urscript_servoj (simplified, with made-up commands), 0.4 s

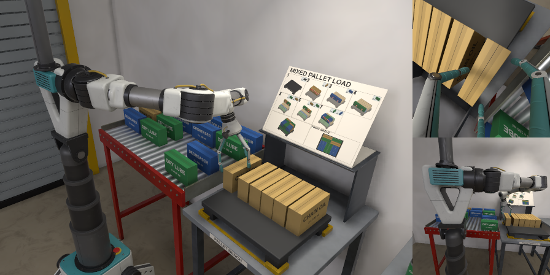R joints 97 76 -110 96 -109 78 123, 485 -519 928, 9 -31 -95, 17 94 -29, 131, tips 0 -41 203, 76 44 200, -76 43 200. Torso joints 424. Base. Camera -514 -1198 1674, 67 59 -46, 66 -75 0
servoj([1.6893, 1.3182, -1.9246, 1.6697, -1.9055, 1.3554, 2.1507])
rq_move(64)
set_thumb([0.000, -0.041, 0.203])
set_index([0.076, 0.044, 0.200])
set_middle([-0.076, 0.043, 0.200])
set_torso([0.424])
set_base([0.000, 0.000, 0.0000])

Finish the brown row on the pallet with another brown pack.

servoj([1.6657, 1.1422, -1.9708, 1.6417, -2.0607, 1.5611, 2.3113])
set_index([0.075, 0.044, 0.200])
set_middle([-0.075, 0.043, 0.200])
set_base([0.000, 0.000, 0.0001])
